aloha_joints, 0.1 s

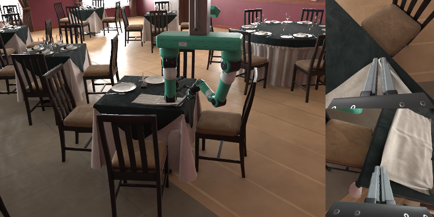R joints -45 14 96 -149 80 -60, 233 206 782, -3 68 -73, 96 24 18, 2. L joints 19 9 105 -153 91 -44, 411 222 772, 49 -32 -82, -53 -85 1, 8. Torso joints 199. Base. Camera -1861 -416 1757, 85 31 -42, 33 -94 -4
[0.326, 0.164, 1.841, -2.670, 1.588, -0.776, 0.09, -0.784, 0.253, 1.671, -2.604, 1.391, -1.049, 0.02, 0.199, 0.000, 0.000, 0.000]

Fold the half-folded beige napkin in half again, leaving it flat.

[0.306, 0.124, 1.875, -2.679, 1.561, -0.765, 0.31, -0.775, 0.225, 1.669, -2.583, 1.337, -1.043, 0.01, 0.199, 0.000, 0.000, 0.000]
